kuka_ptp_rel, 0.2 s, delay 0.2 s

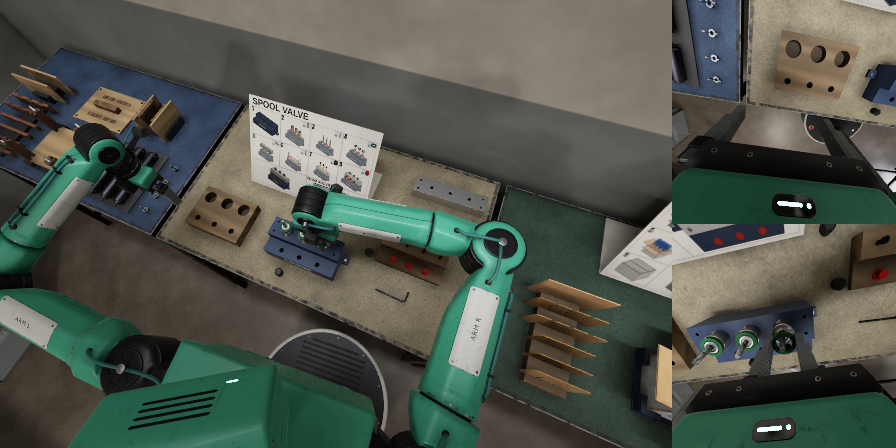R joints 92 10 -90 104 -89 89 -81, 467 71 136, 1 0 -100, -9 -100 0, 33. L joints 91 89 -74 113 97 -105 19, 434 519 231, 0 0 -100, -10 -100 0, 110. Torso joints 595. Base. Camera 209 -113 942, 36 18 -92, 31 -95 -7

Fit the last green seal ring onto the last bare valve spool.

R: PTP_REL {A1 -0.48, A2 -0.24, A3 -0.41, A4 -0.76, A5 -0.08, A6 -0.04, A7 -0.52}
R: GRIP(0.0)
